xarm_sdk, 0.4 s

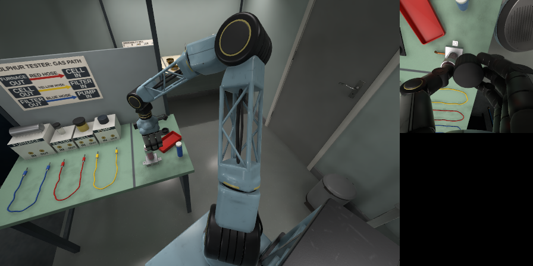R 640 -22 1020, 0 0 -100, -97 24 0, 52, tips 0 -35 176, 30 27 176, 0 40 179, -30 26 177. Camera 5 152 1661, 57 -45 -69, -62 -79 0
arm.set_servo_cartesian([639.6, -22.3, 1019.8, -179.8, 0.1, -103.9])
arm.set_gripper_position(290)
arm.move_thumb(0.0, -35.0, 175.6)
arm.move_index(30.3, 26.8, 176.5)
arm.move_middle(0.0, 40.3, 179.0)
arm.move_ring(-30.3, 26.3, 176.8)

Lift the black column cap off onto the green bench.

arm.set_servo_cartesian([599.7, -36.7, 982.7, -179.9, 0.2, -121.1])
arm.set_gripper_position(207)
arm.move_thumb(0.0, -22.3, 172.2)
arm.move_index(30.3, 25.7, 176.2)
arm.move_middle(0.0, 22.8, 175.7)
arm.move_ring(-30.3, 25.3, 175.7)
